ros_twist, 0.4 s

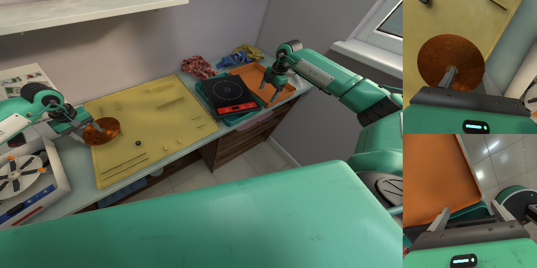R 619 -470 885, 0 0 -100, -100 -7 0, 100. L 529 392 874, 0 0 -100, -56 83 0, 65. Base. Camera 125 -15 1360, 54 -11 -83, -20 -98 0

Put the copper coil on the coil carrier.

right_twist: {linear: {x: -0.001, y: 0.001, z: 0.001}, angular: {x: 0.00, y: 0.00, z: 0.00}}
right_gripper: {position: 0.100}
left_twist: {linear: {x: -0.106, y: 0.222, z: 0.061}, angular: {x: 0.00, y: 0.00, z: 0.00}}
left_gripper: {position: 0.055}
cmd_vel: {linear: {x: 0.000, y: 0.000}, angular: {z: 0.000}}
